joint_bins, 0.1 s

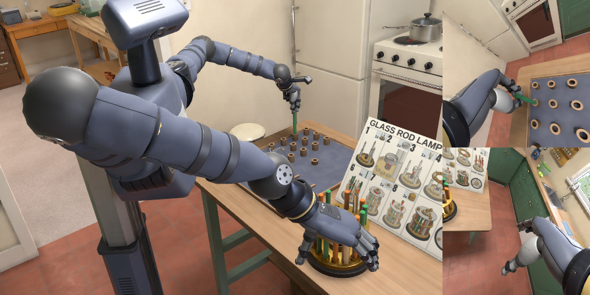R joints 6 135 -21 133 88 -22 48, 413 -372 340, 0 0 -100, 100 0 0, 96, tips 15 -12 123, 21 106 124, 4 106 125, -13 107 122, -28 104 102. L joints 97 83 -123 83 -127 54 -95, 470 662 151, 0 0 -100, -43 -90 0, 5, tips 14 -34 125, 24 -53 126, 6 -56 125, -9 -40 58, -21 -40 53. Torso joints 778. Base. Camera 287 -917 892, -8 87 -49, 99 3 -11

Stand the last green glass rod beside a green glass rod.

128 128 128 128 128 128 128 255 128 128 128 128 128 128 128 128 128 128 128 128 128 128 128 130 130 130 130 128 132 125 0 128 128 128 128 128 128 128 128 128 128 128 128 128 128 128 128 128 128 128
